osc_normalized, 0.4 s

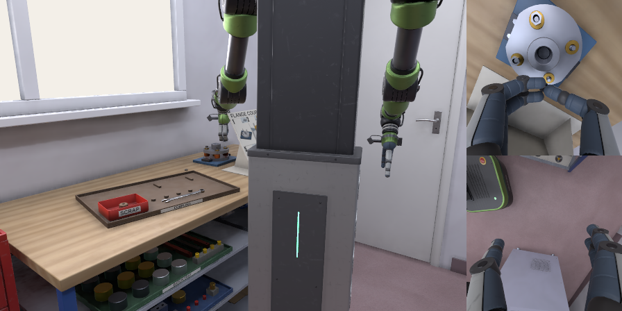R 601 -221 45, 0 0 -100, 100 0 0, 126, tips 0 -75 146, 12 74 147, -12 74 147. L 667 525 106, -1 0 -100, 98 20 -1, 0, tips 0 8 130, 12 -7 130, -12 -7 130. Base. Camera -929 -129 436, 91 35 -23, 35 -94 -1

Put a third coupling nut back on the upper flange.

[0.000, 0.000, 0.000, 0.000, 0.000, 0.000, -1.00, 0.000, 0.000, 0.000, 0.000, 0.000, 0.000, 0.000, 0.000, 0.000, 0.025, 0.003, -0.057, 0.006, -0.003, 0.010, 1.00, 0.000, 0.000, 0.000, 0.000, 0.000, 0.000, 0.000, 0.000, 0.000, 0.000, 0.000, 0.000]
